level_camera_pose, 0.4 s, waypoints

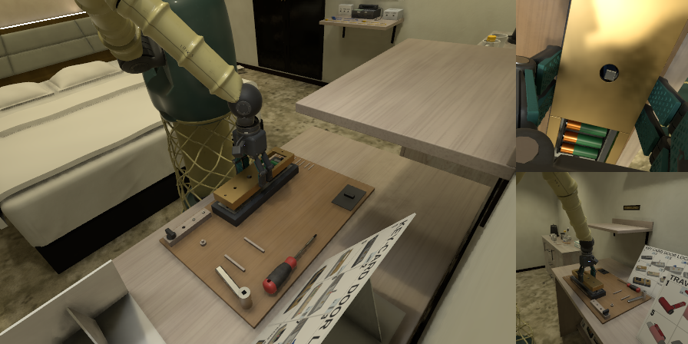R -61 533 688, 0 100 0, -75 0 66, 78. Base. Camera 620, -6 61 79, 100 9 0
R485633422500600500425500566078 B500500500

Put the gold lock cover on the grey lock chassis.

R485639422500600500425500566068
